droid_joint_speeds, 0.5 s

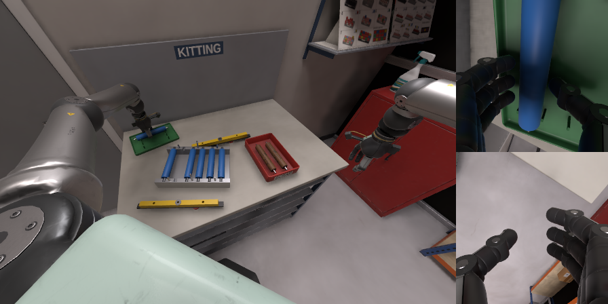R joints 107 27 -123 63 -74 19 137, 677 -305 989, 6 -7 -100, 98 -19 8, 32, tips 0 -26 145, 23 24 146, 0 24 146, -23 24 147. L joints 87 58 -113 39 -58 5 134, 579 733 882, 18 27 -95, -52 -79 -33, 38, tips 0 28 145, 23 -27 147, 0 -27 146, -23 -27 147. Torso joints 754. Base. Head 23 48. Camera 129 32 1479, 61 26 -75, 39 -92 0

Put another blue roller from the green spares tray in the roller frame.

[0.00, 0.00, 0.00, 0.00, 0.00, 0.00, 0.00, 0.74, 0.000, 0.000, 0.000, 0.000, 0.000, 0.000, 0.000, 0.000, 0.000, 0.000, 0.000, 0.000, -0.01, 0.00, 0.00, 0.00, 0.01, 0.00, 0.00, 0.78, 0.000, -0.005, 0.001, 0.000, 0.017, 0.000, 0.000, 0.006, 0.001, 0.000, 0.017, 0.000, 0.000, 0.000, 0.000, 0.000, 0.00, 0.00]
